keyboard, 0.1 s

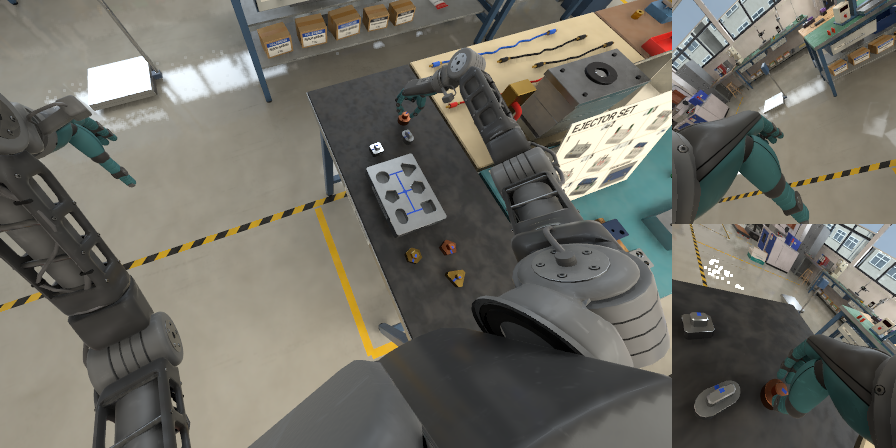R 256 640 632, 0 100 0, -87 1 50, 25, tips 15 28 124, 23 68 125, 6 69 125, -10 40 66. L -408 358 247, 0 100 0, 59 0 -81, 96, tips 15 12 123, 21 -106 124, 4 -106 125, -13 -107 122. Base. Camera 685, 0 95 31, 100 0 0

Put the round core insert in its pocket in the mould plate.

R> f1 x1 thumb 0 -6 1 index 0 2 1 middle 0 2 1
